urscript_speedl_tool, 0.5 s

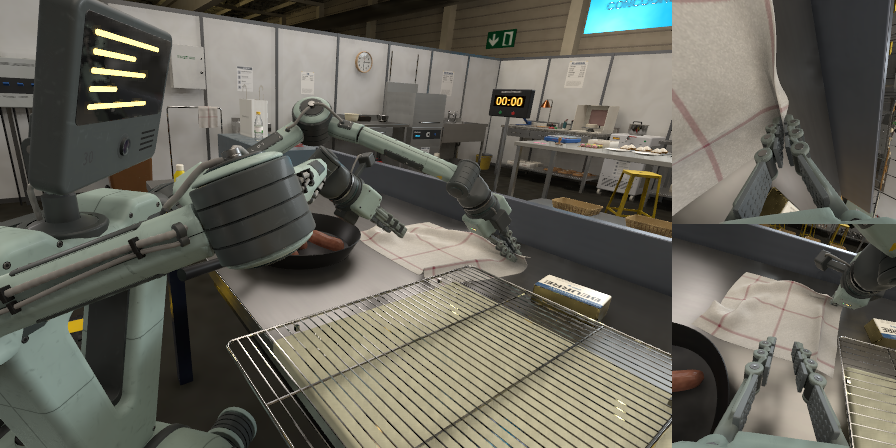R 133 261 771, 65 57 51, 61 0 -79, 26. L 417 322 808, 65 72 25, 65 -69 31, 2. Camera 1268, 2 32 95, 100 -5 0

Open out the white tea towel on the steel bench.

speedl(in_tool([0.000, 0.000, 0.000, 0.00, 0.00, 0.00]), a=5) # right
rq_move(199) # right
speedl(in_tool([0.000, 0.000, 0.000, 0.00, 0.00, 0.00]), a=5) # left
rq_move(188) # left
